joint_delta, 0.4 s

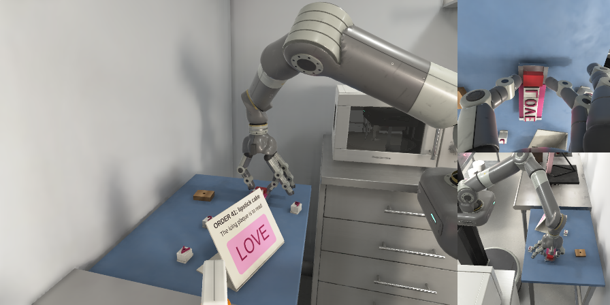R joints -21 61 -65 97 36 78 98, 577 -212 49, -6 1 -100, -100 4 6, 41, tips 0 -34 176, 30 97 175, 0 30 178, -30 104 173. Torso joints 781. Base. Camera 340 693 454, 34 -89 -30, -93 -35 -2

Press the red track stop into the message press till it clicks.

R492474483498465524503521t500488500i500523486m500514500r500514490 B500500500
